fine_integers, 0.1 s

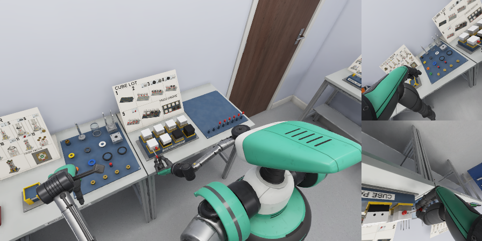R 490 201 74, 100 9 0, -5 50 -86, 1, tips 16 37 124, 24 52 126, 6 56 125, -10 43 56, -22 42 51. L 369 565 332, -1 0 -100, -100 1 1, 96, tips 15 12 123, 21 -106 124, 4 -106 125, -13 -107 122, -28 -104 102. Base. Camera -69 468 1017, 57 -39 -72, -52 -85 6
49013,20087,7389,-8679,13692,-7431,149,1551,3749,12439,2422,5185,12564,589,5612,12527,-976,4294,5584,-2162,4160,5102,36927,56537,33208,22122,-22255,-104,9600,1507,1199,12309,2108,-10567,12423,398,-10620,12530,-1253,-10690,12154,-2812,-10439,10221,0,0,0

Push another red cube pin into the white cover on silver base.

49296,19857,7189,-8538,13523,-7531,0,1614,4822,12034,2308,4835,12441,586,4885,12201,-987,4320,5564,-2124,4160,5103,36935,56522,33216,22124,-22256,-106,9600,1503,1198,12309,2112,-10566,12424,395,-10619,12530,-1256,-10691,12154,-2815,-10438,10222,-3,-1,0
